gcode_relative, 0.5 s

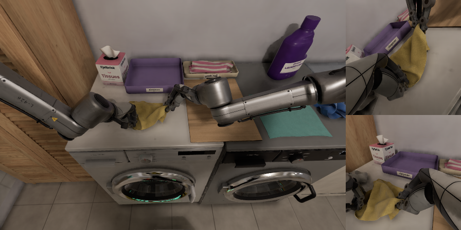R 594 20 69, -9 58 -81, 99 15 0, 0, tips 17 42 135, 26 53 135, 6 53 136, -11 51 132. L 541 168 15, 0 0 -100, -95 30 -1, 0, tips 19 -53 129, 24 -61 135, 7 -58 133, -11 -58 132. Base. Head 0 49. Camera 133 0 550, 66 0 -75, 0 -100 0

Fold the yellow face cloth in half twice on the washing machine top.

T1 G91 G1 X-8.7 Y-4.7 Z24.5 A-3.1 B-0.1 C-0.4 S0.0
T2 G91 G1 X3.8 Y2.6 Z33.2
T2 M100 (thumb) -0.1 -1.3 0.5
T2 M100 (index) -0.2 0.9 0.2
T2 M100 (middle) 0.0 1.2 0.0
T2 M100 (ring) 0.0 1.2 0.0
